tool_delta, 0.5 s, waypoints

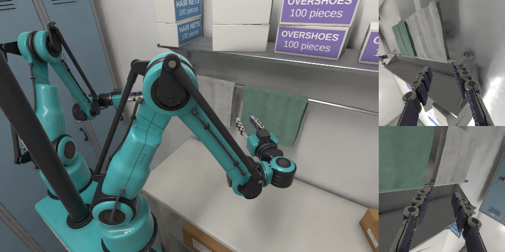R 181 439 655, -15 0 99, -99 0 -15, 40. L -249 456 975, 99 0 14, -14 0 99, 40. Camera 868, -4 56 83, 100 7 0

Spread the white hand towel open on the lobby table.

R631501500500500500500 L631500499
